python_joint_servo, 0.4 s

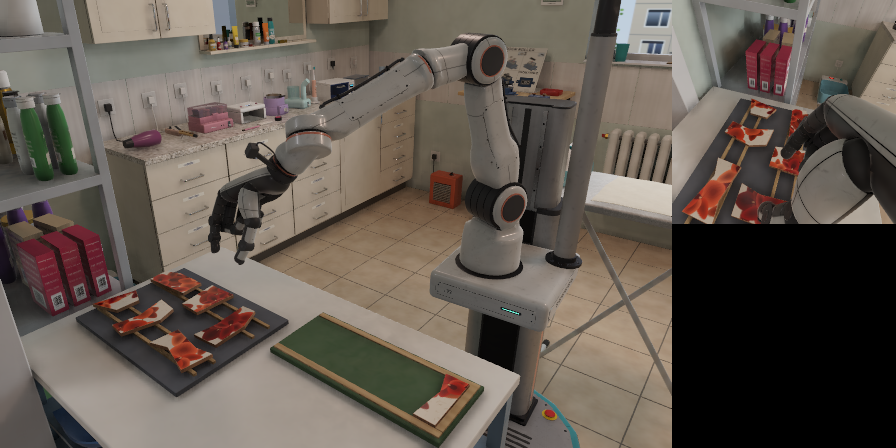R joints 28 10 102 -51 46 92, 613 -367 206, 45 0 -90, -14 -99 -7, 42, tips 22 22 176, 22 110 178, 9 62 104, -14 57 93, -30 55 84. Torso joints 486. Base. Camera 1244 387 686, -73 -55 -41, -59 81 -2
arm.servo_j([0.487, 0.172, 1.786, -0.883, 0.809, 1.598])
arm.gripper.move(0.042)
arm.move_thumb(0.022, 0.022, 0.176)
arm.move_index(0.022, 0.110, 0.178)
arm.move_middle(0.009, 0.062, 0.104)
arm.move_ring(-0.014, 0.057, 0.093)
arm.move_little(-0.030, 0.055, 0.084)
torso.move(0.486)
base.move(0.000, 0.000, 0.000)

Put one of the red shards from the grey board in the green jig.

arm.servo_j([0.475, 0.192, 1.857, -1.024, 0.586, 1.843])
arm.gripper.move(0.048)
arm.move_thumb(0.022, 0.018, 0.176)
arm.move_index(0.022, 0.114, 0.178)
arm.move_middle(0.009, 0.062, 0.105)
arm.move_ring(-0.014, 0.057, 0.094)
arm.move_little(-0.030, 0.055, 0.085)
